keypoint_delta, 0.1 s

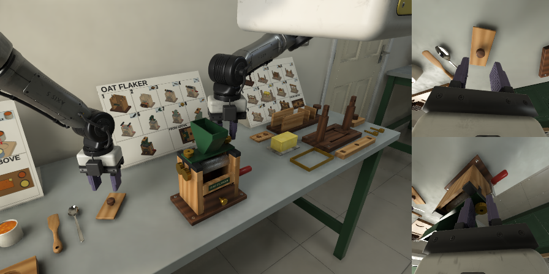R 53 305 621, 0 100 0, 99 0 11, 25. L -269 413 543, 0 100 0, 100 0 -3, 44. Base. Camera 1349, 0 45 89, 100 1 0

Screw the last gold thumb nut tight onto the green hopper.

R502500499504500507496500493 L500500500 B500500500
